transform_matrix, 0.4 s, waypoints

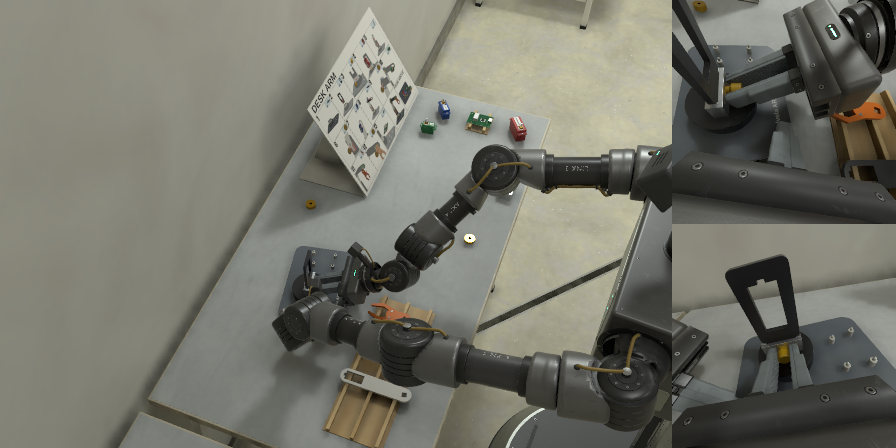R 740 81 45, 87 22 -43, 24 -97 0, 16. L 681 124 25, -7 -73 -68, -99 11 -2, 0. Base. Camera 176 1032 1657, 29 -55 -78, -90 -43 -3
right matrix: 0.422 0.240 0.874 0.740 0.101 -0.971 0.217 0.081 0.901 -0.003 -0.434 0.045; gripper: 0.016
left matrix: -0.086 -0.994 -0.068 0.681 -0.679 0.108 -0.726 0.124 0.729 -0.016 -0.684 0.025; gripper: 0.000
base: 0.000 0.000 0.000

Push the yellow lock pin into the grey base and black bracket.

right matrix: 0.418 0.240 0.876 0.740 0.100 -0.971 0.218 0.080 0.903 -0.003 -0.430 0.044; gripper: 0.030
left matrix: -0.071 -0.995 -0.077 0.679 -0.703 0.105 -0.704 0.124 0.708 0.005 -0.706 0.003
base: 0.000 0.000 -0.001
